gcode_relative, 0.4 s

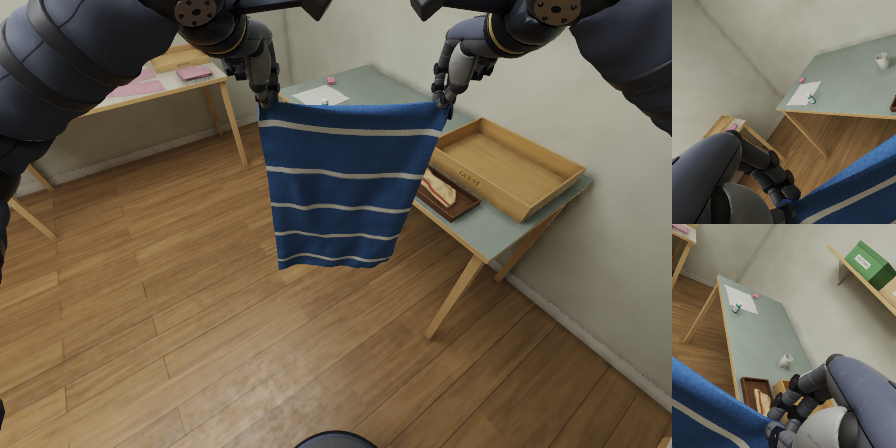R 545 -161 604, 21 0 -98, 98 0 21, 0, tips 20 45 121, 23 59 125, 5 51 122, -10 43 56, -22 42 51. L 548 102 603, 21 0 -98, -98 -1 -21, 0, tips 12 -45 122, 23 -57 124, 7 -59 125, -10 -43 56, -22 -42 51. Base. Head 0 49. Camera 129 0 803, 66 0 -75, 0 -100 0

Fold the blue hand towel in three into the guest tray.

T1 G91 G1 X-0.5 Y-1.4 Z0.7
T2 G91 G1 X0.8 Y-2.0 Z0.2 A0.0 B0.0 C-0.5 S0.3
T2 M100 (thumb) -0.1 -1.6 0.1
T2 M100 (middle) 0.0 2.1 0.1
M100 (base) -0.1 0.0 3.2
